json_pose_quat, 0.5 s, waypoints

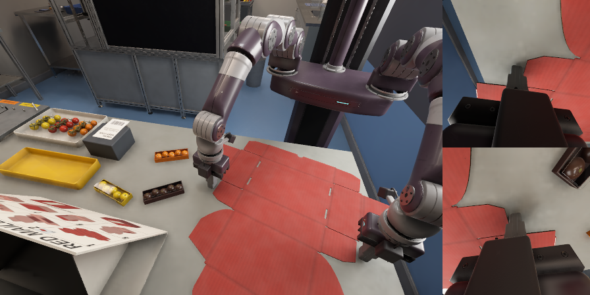R 598 -217 14, -1 0 -100, 0 -100 0, 0. L 598 213 14, -1 0 -100, -1 -100 0, 0. Base. Camera 927 -4 527, -64 -36 -68, -49 87 0
{"right": {"position": [0.598, -0.217, 0.014], "rotation": [0.002, -1.000, 0.000, 0.004], "gripper": 0.000}, "left": {"position": [0.598, 0.213, 0.014], "rotation": [0.000, -1.000, 0.004, 0.003], "gripper": 0.000}, "base": [0.000, 0.000, 0.000]}

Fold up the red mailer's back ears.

{"right": {"position": [0.597, -0.217, 0.007], "rotation": [0.000, -1.000, 0.000, 0.001]}, "left": {"position": [0.597, 0.214, 0.007], "rotation": [0.000, -1.000, 0.000, 0.001]}}
